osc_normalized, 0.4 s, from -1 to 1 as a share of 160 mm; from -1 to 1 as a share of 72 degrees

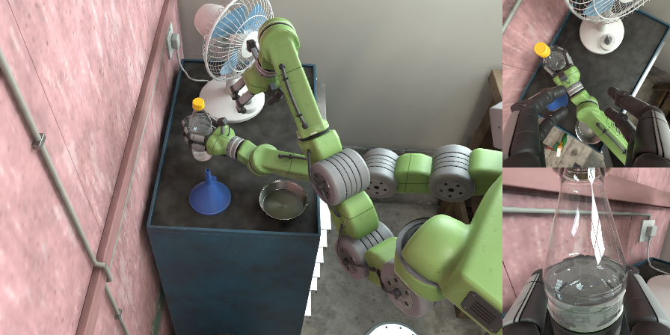R 848 183 99, 96 29 -1, 29 -96 0, 0, tips 18 -7 144, 18 3 139, -18 5 141, -18 -4 141. L 663 95 278, 34 -6 -94, -29 -96 -4, 60, tips 18 38 146, 18 -38 147, -18 -38 147, -18 38 147. Camera -45 747 1215, 46 -42 -78, -67 -75 1

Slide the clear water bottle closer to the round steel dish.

[-0.098, -0.059, 0.060, 0.000, 0.000, 0.000, 1.00, 0.000, 0.000, 0.000, 0.000, 0.000, 0.000, 0.000, 0.000, 0.000, 0.000, 0.000, 0.000, 0.004, 0.003, -0.002, 0.000, 0.000, 0.000, 0.25, 0.000, -0.020, 0.002, 0.000, 0.015, 0.001, 0.000, 0.015, 0.001, 0.000, -0.015, 0.001]
